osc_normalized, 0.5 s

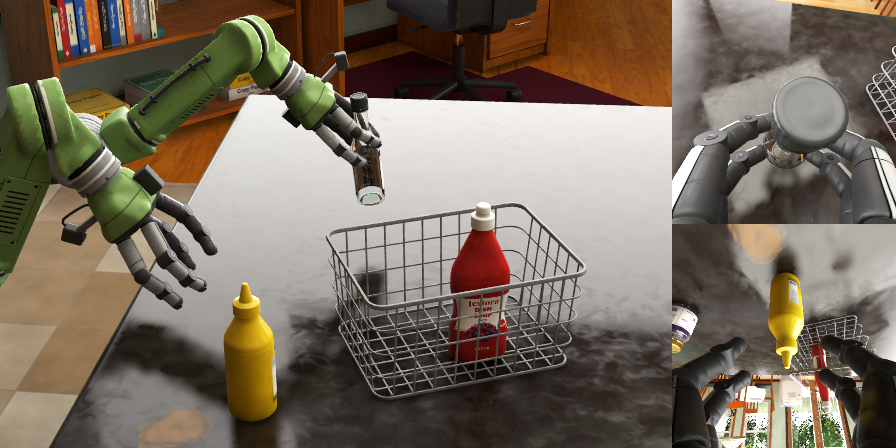R 576 -153 203, 61 5 -79, -9 100 0, 70, tips 19 -43 147, 18 43 147, -18 43 146, -18 -42 146. L 732 344 161, 71 14 -69, 20 -98 0, 15, tips 19 19 144, 18 -12 144, -18 -24 146, -18 28 147. Camera 913 -1284 865, -13 88 -46, 99 13 -2

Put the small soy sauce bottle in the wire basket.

[-0.002, -0.002, 0.000, 0.000, 0.000, 0.000, -0.11, 0.000, 0.000, 0.000, 0.000, 0.000, 0.000, 0.000, 0.000, 0.000, 0.000, 0.000, 0.000, 0.211, -0.587, 0.379, -0.011, 0.066, -0.278, 1.00, 0.000, 0.000, 0.000, 0.000, 0.000, 0.000, 0.000, 0.000, 0.000, 0.000, 0.011, 0.006]
